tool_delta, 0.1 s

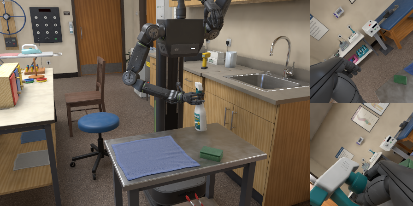R 267 412 1395, 97 -19 -13, -15 -6 -99, 2, tips 14 29 104, 17 47 106, 4 41 101, -11 96 100, -25 91 84. L 259 39 1285, 0 100 0, -35 0 94, 81, tips 13 10 103, 18 -89 104, 3 -90 105, -11 -90 102, -24 -88 86. Camera 1420, 0 32 95, 100 0 0

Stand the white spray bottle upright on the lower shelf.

R497510507500500500498t502505499i500495498m500500500r500499499l500500500 L500500500500500500500
